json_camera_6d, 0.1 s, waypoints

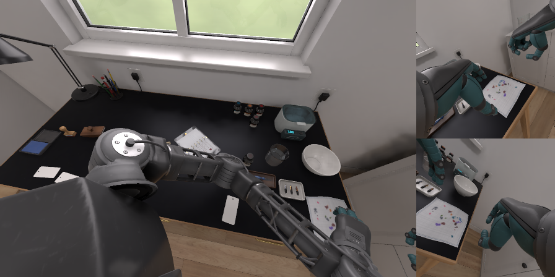R 566 313 394, 13 38 92, 25 -91 34, 10, tips 18 29 106, 18 65 107, 7 44 74, -10 40 66. L 394 282 409, 34 50 80, -59 77 -24, 79, tips 15 0 125, 21 -94 125, 4 -94 125, -12 -95 122. Base. Camera 631, 0 -54 -84
{"right": {"position": [0.566, 0.313, 0.394], "rotation": [-0.960, -0.183, 0.211, 0.247, -0.909, 0.337], "gripper": 0.010, "thumb": [0.018, 0.029, 0.106], "index": [0.018, 0.065, 0.107], "middle": [0.007, 0.044, 0.074], "ring": [-0.010, 0.040, 0.066]}, "left": {"position": [0.394, 0.282, 0.409], "rotation": [0.734, 0.389, -0.557, -0.590, 0.771, -0.239], "gripper": 0.079, "thumb": [0.015, 0.000, 0.125], "index": [0.021, -0.094, 0.125], "middle": [0.004, -0.094, 0.125], "ring": [-0.012, -0.095, 0.122]}, "base": [0.000, 0.000, 0.000]}

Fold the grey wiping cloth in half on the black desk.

{"right": {"position": [0.567, 0.330, 0.420], "rotation": [-0.960, -0.184, 0.213, 0.250, -0.906, 0.342], "gripper": 0.011, "thumb": [0.018, 0.029, 0.106], "index": [0.018, 0.066, 0.108], "middle": [0.007, 0.044, 0.074], "ring": [-0.010, 0.040, 0.066]}, "left": {"position": [0.393, 0.299, 0.435], "rotation": [0.729, 0.394, -0.560, -0.597, 0.765, -0.239], "gripper": 0.080, "thumb": [0.015, 0.001, 0.125], "index": [0.021, -0.095, 0.125], "middle": [0.004, -0.094, 0.126], "ring": [-0.012, -0.095, 0.122]}, "base": [0.000, 0.000, 0.000]}
